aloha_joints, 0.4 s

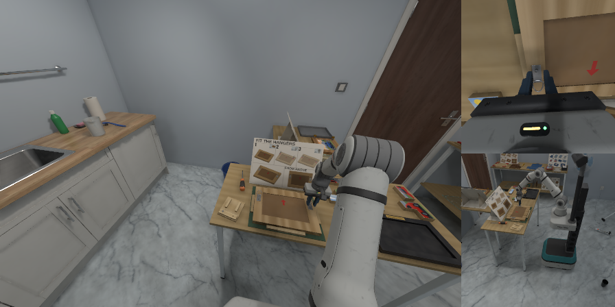R joints 16 40 97 -1 43 -14, 608 -159 865, 1 -1 -100, 3 100 -1, 22. Torso joints 480. Base. Camera 11 165 1531, 82 15 -55, 18 -98 0
[0.280, 0.700, 1.686, -0.010, 0.745, -0.240, 0.20, 0.480, 0.000, 0.000, 0.000]

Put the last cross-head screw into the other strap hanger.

[0.190, 0.650, 1.763, -0.001, 0.729, -0.155, 0.20, 0.480, 0.000, 0.000, 0.000]
